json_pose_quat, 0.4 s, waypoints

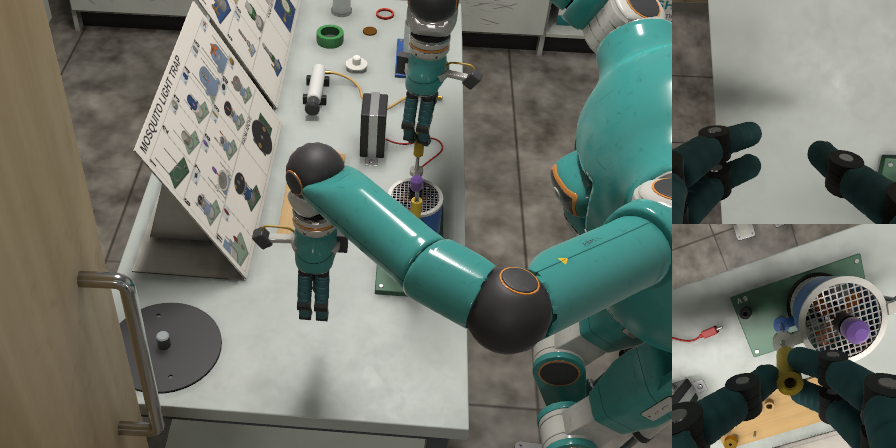R 399 -40 223, 0 4 -100, 26 96 4, 4, tips 0 -11 145, 12 10 146, -12 11 146. L 535 260 153, 0 0 -100, -1 -100 0, 29, tips 0 24 146, 12 -22 147, -12 -22 146. Base. Camera 444 1130 1140, 5 -72 -69, -100 -8 1
{"right": {"position": [0.399, -0.040, 0.223], "rotation": [0.001, -0.133, -0.991, -0.021], "gripper": 0.004, "thumb": [0.000, -0.011, 0.145], "index": [0.012, 0.010, 0.146], "middle": [-0.012, 0.011, 0.146]}, "left": {"position": [0.535, 0.260, 0.153], "rotation": [0.002, 1.000, -0.004, 0.000], "gripper": 0.029, "thumb": [0.000, 0.024, 0.146], "index": [0.012, -0.022, 0.147], "middle": [-0.012, -0.022, 0.146]}, "base": [0.000, 0.000, 0.000]}

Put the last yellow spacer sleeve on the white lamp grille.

{"right": {"position": [0.400, -0.040, 0.193], "rotation": [0.001, -0.133, -0.991, -0.022], "gripper": 0.000, "thumb": [0.000, -0.003, 0.142], "index": [0.012, 0.004, 0.144], "middle": [-0.012, 0.006, 0.144]}, "left": {"middle": [-0.012, -0.023, 0.146]}}
